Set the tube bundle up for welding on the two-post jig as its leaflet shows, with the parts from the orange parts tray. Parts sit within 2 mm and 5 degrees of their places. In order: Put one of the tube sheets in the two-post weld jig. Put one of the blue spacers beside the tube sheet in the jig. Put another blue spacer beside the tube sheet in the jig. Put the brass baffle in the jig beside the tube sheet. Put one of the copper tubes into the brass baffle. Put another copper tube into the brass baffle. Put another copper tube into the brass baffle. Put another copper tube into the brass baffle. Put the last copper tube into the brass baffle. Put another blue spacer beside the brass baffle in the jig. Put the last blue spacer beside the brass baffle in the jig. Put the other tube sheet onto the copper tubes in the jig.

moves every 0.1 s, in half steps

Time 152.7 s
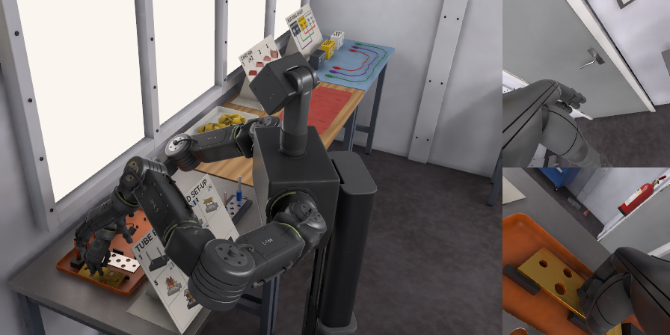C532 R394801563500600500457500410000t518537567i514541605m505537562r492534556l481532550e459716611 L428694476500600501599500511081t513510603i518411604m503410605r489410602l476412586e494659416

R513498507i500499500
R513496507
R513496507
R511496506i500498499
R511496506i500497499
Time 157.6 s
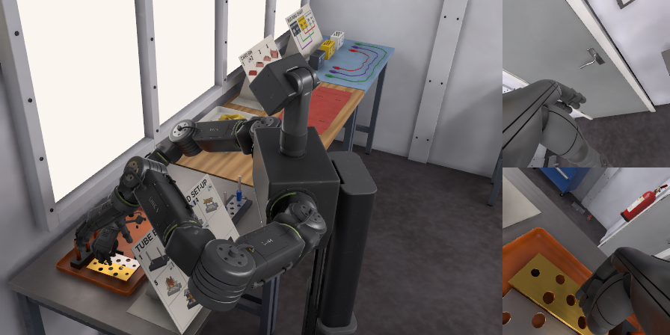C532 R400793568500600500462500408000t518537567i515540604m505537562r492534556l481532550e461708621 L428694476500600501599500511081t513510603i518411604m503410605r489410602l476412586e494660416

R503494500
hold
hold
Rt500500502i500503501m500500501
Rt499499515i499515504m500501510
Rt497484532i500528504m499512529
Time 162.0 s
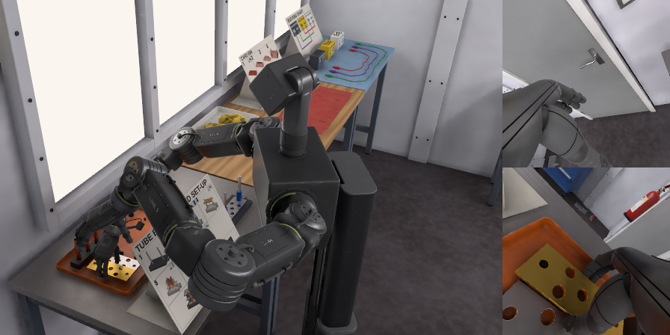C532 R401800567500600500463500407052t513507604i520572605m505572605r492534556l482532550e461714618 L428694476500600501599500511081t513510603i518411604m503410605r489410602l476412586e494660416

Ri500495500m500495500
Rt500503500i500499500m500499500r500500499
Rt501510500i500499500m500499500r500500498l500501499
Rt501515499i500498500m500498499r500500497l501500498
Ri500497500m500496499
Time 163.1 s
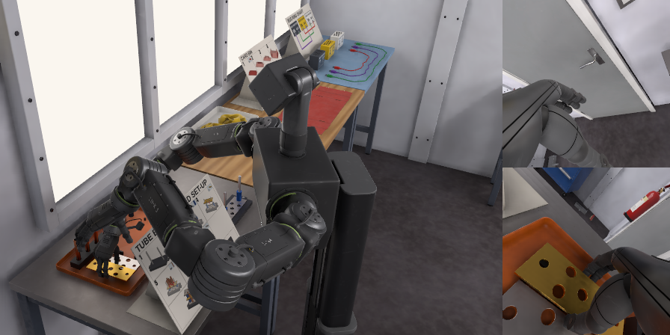C532 R401800567500600500463500407048t513509604i520570605m505570605r492533550l482533546e461714618 L428694476500600501599500511081t513510603i518411604m503410605r489410602l476412586e494660416

Rt501519498i499491499m500491499r500500498
Rt501519497i499488499m500493499r500501498l500501498
Rt501518497i499487499m500493499
hold
Rm500495499r500501499l500501499
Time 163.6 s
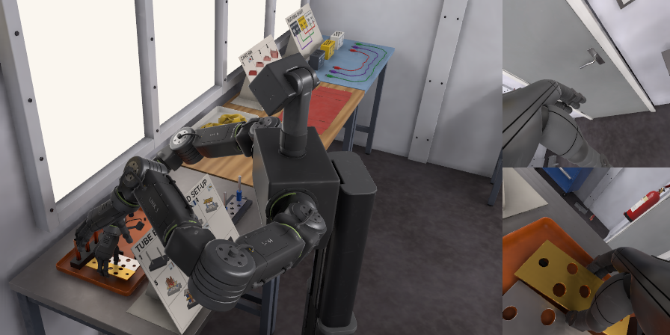C532 R401800567500600500463500407039t513513604i520567605m506562604r492534548l482534543e461714618 L428694476500600501599500511081t513510603i518411604m503410605r489410602l476412586e494660416

Rt502519496
hold
hold
Rr499501499l500501500
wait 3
R503492500
R503488500
R503480500
R503474500
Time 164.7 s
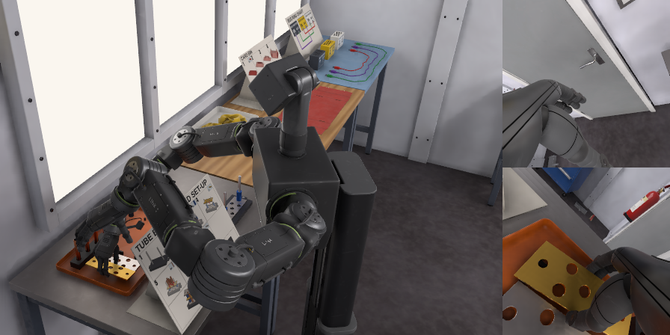C532 R401799567500600500462500407039t513513604i520567605m506562604r491536547l482535543e461713618 L428694476500600501599500511081t513510603i518411604m503410605r489410602l476412586e494660416

R503470500
R503470500
R503474500
R501480499
hold
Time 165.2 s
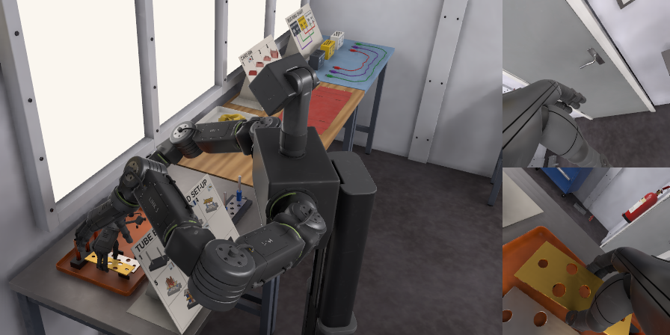C532 R401794568500600500462500407039t513513604i520567605m506562604r491536547l482535543e461710621 L428694476500600501599500511081t513510603i518411604m503410605r489410602l476412586e494660416

hold
hold
hold
R508482509500504500500e498482510
R516466520499506499500
R527444540500512497500
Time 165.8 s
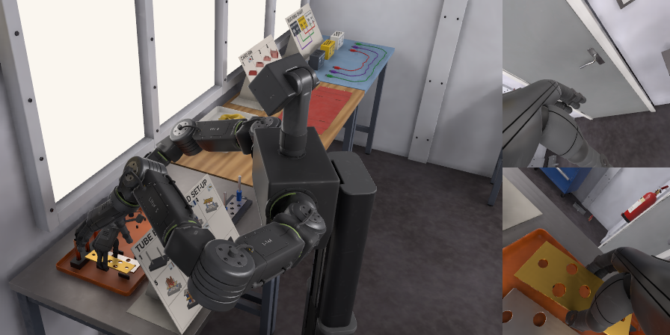C532 R401792568500600500461500408039t513513604i520567605m506562604r491536547l482535543e461707622 L428694476500600501599500511081t513510603i518411604m503410605r489410602l476412586e494660416

R538428558500516497500
R543424575500522497500
R547426585499526496500e554432578
R547436593499530493500
R545442597499532493500
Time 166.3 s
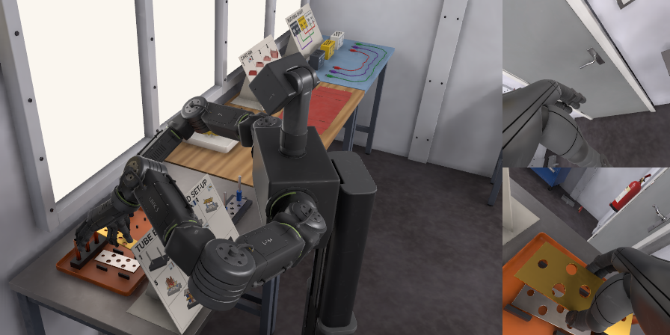C532 R408780581501600500450500413039t513513604i520567605m506561604r491536547l482535543e470694638 L428694477500600501599500511081t513510603i518411604m503410605r489410602l476412586e494659416

R544450602500534492500t503519496m499497500
R542454603499534493500
R547462605499536493500
R551468606499538493500
R555474605500538492500
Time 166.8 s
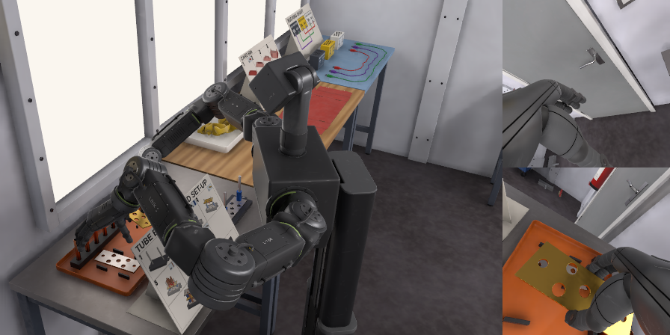C532 R417771603506600498429503429038t514513604i520567605m505561604r491536547l482535543e487688650 L428694477500600501599500511081t513510603i518411604m503410605r489410602l476412586e494659416

R558476602500538492500
R561480599500538492500
R564480599502538493500
R568482598500538494500
R574484598500538494500
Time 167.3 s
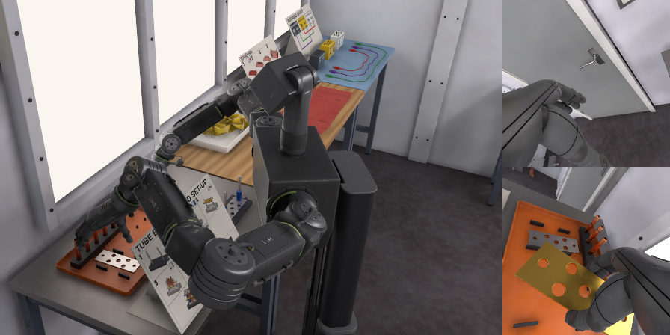C532 R429767624510599496413507450038t514513604i520567605m505561604r491536547l482535543e507687657 L428694477500600501599500511081t513510603i518411604m503410605r489410602l476412586e494659416

R577486595499538493500e606508513
R578486594500540492500
R577486590500540492500
R577486587500540492500
R576486580500540492500e585500491
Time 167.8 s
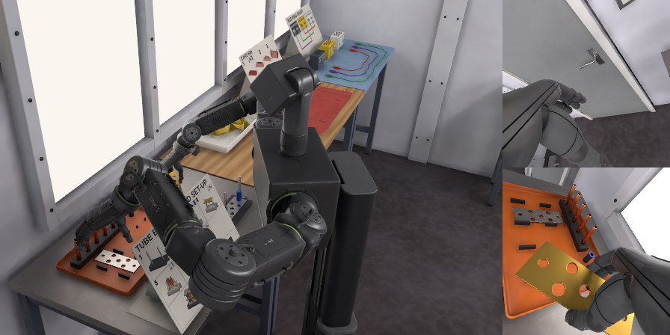C532 R444764643513599492404511476037t514514604i520567605m505561604r491536547l482535543e528687659 L428694477500600500599500511081t513510603i518411604m503410605r489410602l476412586e494660416

R573488574500542492500
R572488567500542494500
R573490563500542494500t501519496m501498499
R573490557502542493500
R576490549500542492500
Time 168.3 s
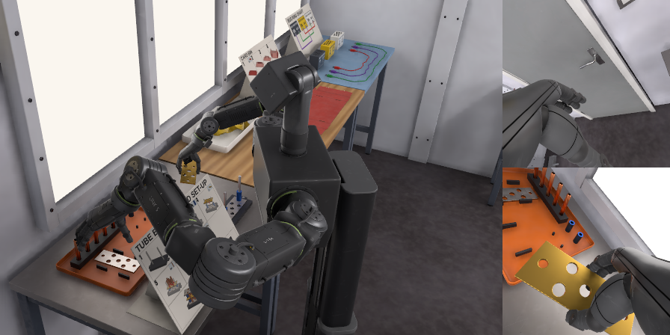C532 R457763655515598488401515501037t513514604i520567605m505560604r491536547l482535543e543686656 L428694477500600500599500511081t513510603i518411604m503410605r489410602l476412586e494659416

R577490535500542492500e563488479
R581492522500540492500t501515496i499490498m499494499
R592498504500538494500i499491499
R604506487500536494500e583484460
R611512472500534494500t503516496i500494500
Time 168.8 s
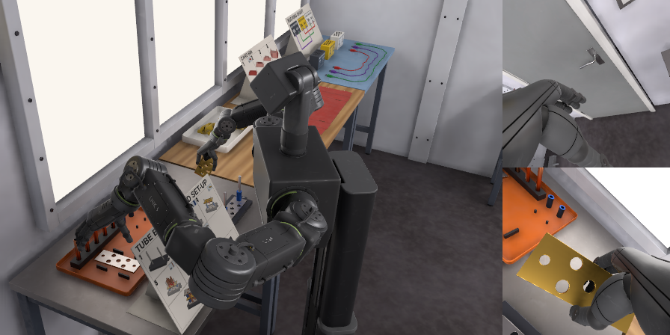C532 R473762661515597483406520529024t512520604i519559604m505554603r491536547l482535543e557683651 L428694477500600500599500511081t513510603i518411604m503410605r489410602l476412586e494660416

R609516463500530494500
R587514467499522496500e553474463
R560510473500514497500t501514496i499492499m500497500e530472477
R533508483i500494499m500495500
Rt500504499i500495499
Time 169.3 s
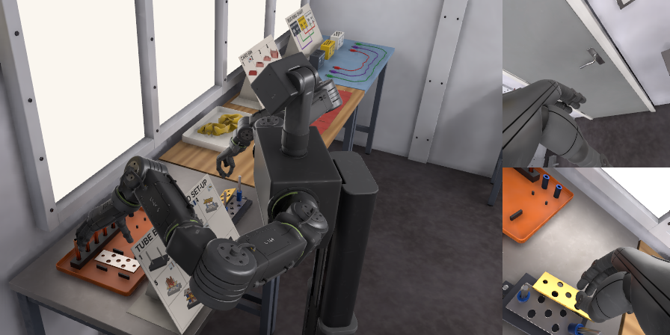C532 R491765655515597481413522545001t514537600i519550604m505551603r491536547l482535543e569679644 L428694476500600501599500511081t513510603i518411604m503410605r489410602l476412586e494660416

R507502496t498491505i501502502m501501503r500498509l501497507
R504500499t499491505i501501502m501499502
Rt499494504i501500502
Rt500501501i500496500m500495500
Rt500504500i500495500m500495500
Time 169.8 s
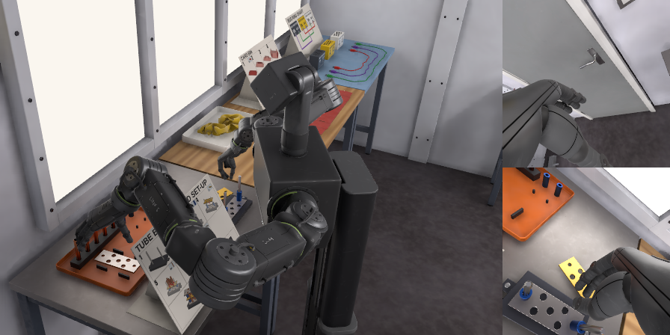C532 R492765655515597481413522545006t513531604i520549606m506549605r491534555l482532550e569679643 L428694477500600500599500511081t513510603i518411604m503410605r489410602l476412586e494660416

Rt500504500i500494500m500495500
Rt500504500i500495500m500495500
Rt500503500i500495500
Rt500504499i499497499m499497499
Rt501512496i498493498m499494497r500500498l500501499
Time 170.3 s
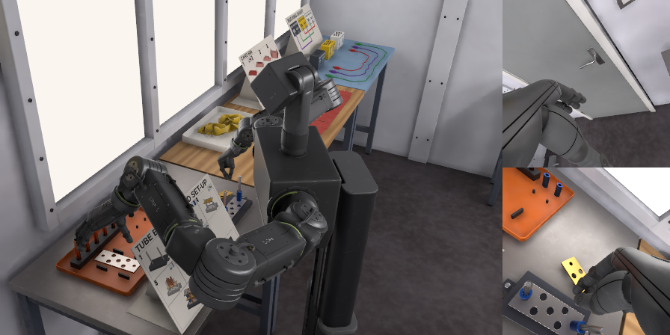C532 R492766655515597481413523545000t513535605i520543606m506543606r491534556l482532550e569679643 L428694477500600500599500511081t513510603i518411604m503410605r489410602l476412586e494660416

Rt502518492i497490496m499491495l500500498
Rr500500497l501500498
Rt502516493l501500498
Rr500500498l501500498
Rr500500498l500500498
Ri498492496
Rt501508497i500501500m499492494
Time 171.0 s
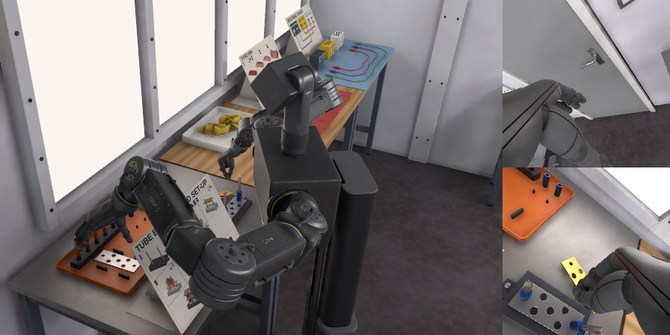C532 R492766655515597481413523545000t513538604i520542605m506541604r491534551l483533546e569679643 L428694477500600500599500511081t513510603i518411604m503410605r489410602l476412586e494660416

Rt500488503i500518503m498490485
Rt498466503i496535502m500490470r500500502l500500501
Rt497456501i493540498m502499465
Rt499466499i495529497m501505473l500501503
Rt501477496i495516496r500500502l500500503
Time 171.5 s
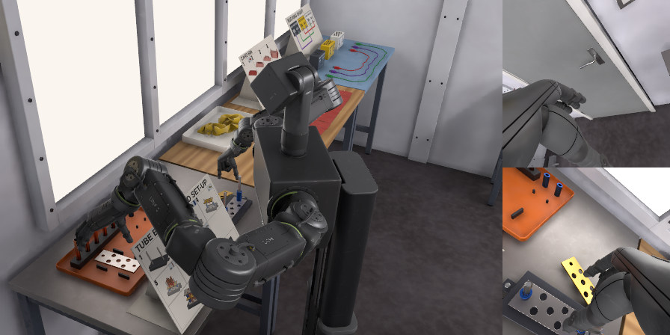C532 R492765655515597481413523545044t511501606i515581606m505534566r491534553l482533547e569679643 L428694477500600500599500511081t513510603i518411604m503410605r489410602l476412586e494660416

hold
Rr500500502
Rl500500501
R498500504t500506501i500495501
R490500512e476484515
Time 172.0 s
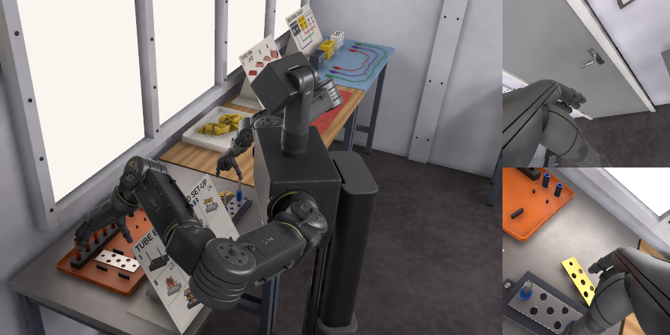C532 R492766655515597481413523545058t513491603i513586605m505536562r491534555l482533550e569679643 L428694477500600500599500511081t513510603i518411604m503410605r489410602l476412586e494660416

R478504526t500509501i500492501
R464510540t500506500i500493499
R455518551500502500500t500509500i500495499
R453530552500508497500t500512500
R459542550502516496500t500513500i500494499
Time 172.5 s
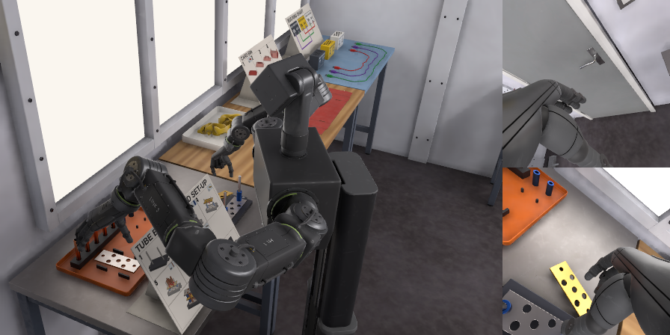C532 R486768661516597480414523545040t513503604i513574606m505536562r491534555l482533550e559678649 L428694477500600501599500511081t513510603i518411604m503410605r489410602l476412586e494660416

R466556543503526492500t500512500i500490499
R475568535505534490500t500510500i500490500
R484576526506536489500t500509500i500489500
R488580519505534490500t500501500i500496500
R493580515505532490500t500498500
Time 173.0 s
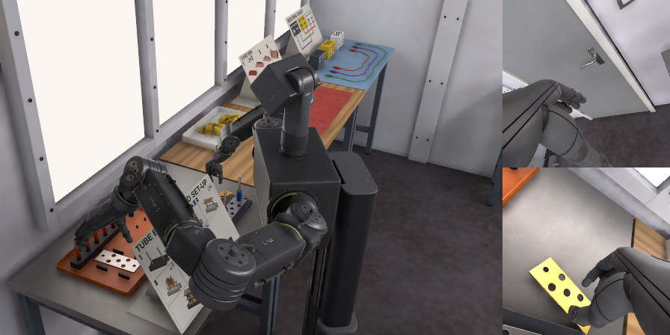C532 R480782669518596478427528562016t513519605i513560605m505536562r491534555l482533550e546686655 L428694477500600500599500511081t513510603i518411604m503410605r489410602l476412586e494660416

R495574510503528492500t500502500i500497500
R497558506504520493500t500506499i500493499e443518513
R499538501504514496500t500501500i499500500
Rt500502500i500498500
Rt500507499i500493499m500500498r500500499l500500499
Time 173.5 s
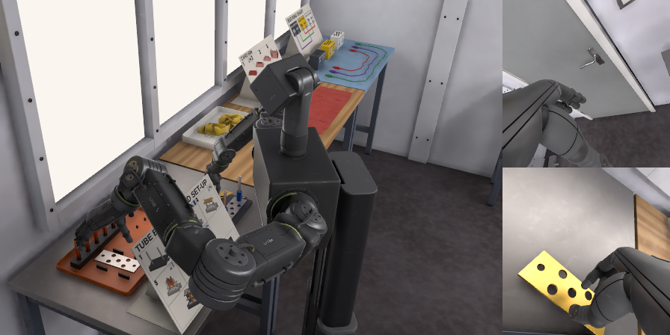C532 R479793671519595477438530572014t513520604i513558605m506536562r491534555l482533550e536690658 L428694477500600500599500511081t513510603i518411604m503410605r489410602l476412586e494660416

Rt500501500i500499500m500501500r500500501l501500500
Ri500502500l500500501
Rm500500501r500500501l500500501
hold
hold
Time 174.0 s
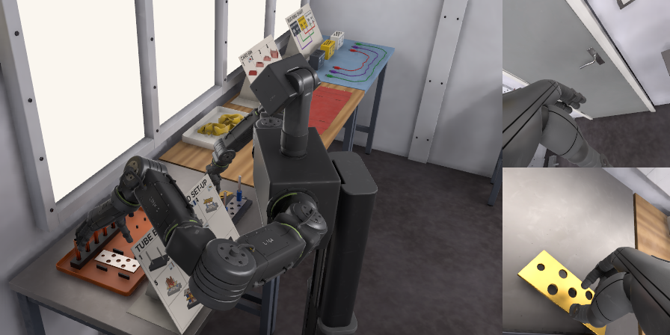C532 R479794671519596477438530573013t513521604i513558605m506536562r491534556l482533550e536690658 L428694477500600500599500511081t513510603i518411604m503410605r489410602l476412586e494660416

R503500497
R502500496
hold
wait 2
R503502497e489494503
R504506496
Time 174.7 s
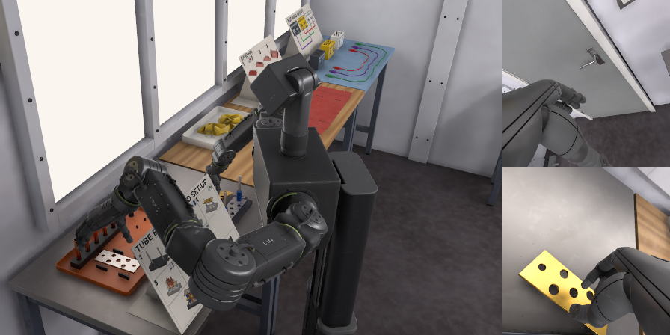C532 R479794671519596477438530573013t513521604i513558605m506536562r491534556l482533550e536690658 L428694477500600500599500511081t513510603i518411604m503410605r489410602l476412586e494660416

R507512493e479492504
R509516492
R510518490
R509518492e479498501
R506514492
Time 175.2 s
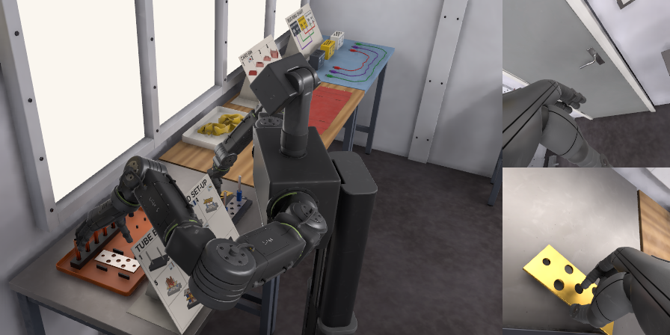C532 R480797669519596477438530573013t513521604i513558605m506536562r491534556l482533550e532689658 L428694477500600500599500511081t513510603i518411604m503410605r489410602l476412586e494660416

R506510495
Re483496502
R504502496
hold
hold
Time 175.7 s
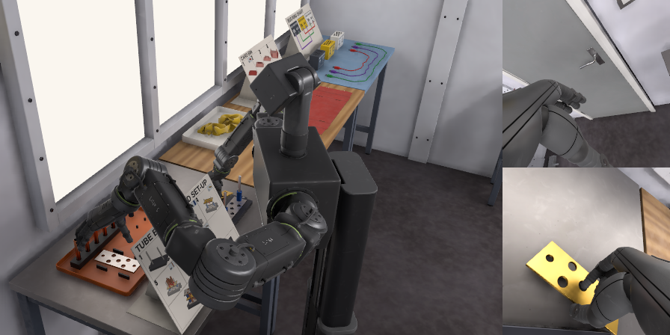C532 R480799669519596477438530573013t513521604i513558605m506536562r491534556l482533550e530688659 L428694477500600500599500511081t513510603i518411604m503410605r489410602l476412586e494660416

R501498499
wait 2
R501500499
R503502497
R503506497e484496501
R504508499
